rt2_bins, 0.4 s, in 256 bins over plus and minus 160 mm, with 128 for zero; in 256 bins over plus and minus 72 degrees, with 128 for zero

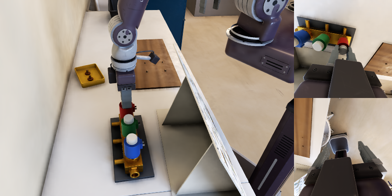R 453 -146 217, 0 0 -100, 0 -100 0, 94. L 222 522 122, 0 -1 -100, 87 -49 1, 28. Base. Camera -235 828 571, 59 -51 -63, -64 -77 2

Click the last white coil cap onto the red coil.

0 128 128 128 128 128 128 0 128 128 128 128 128 128 141 128 128 128
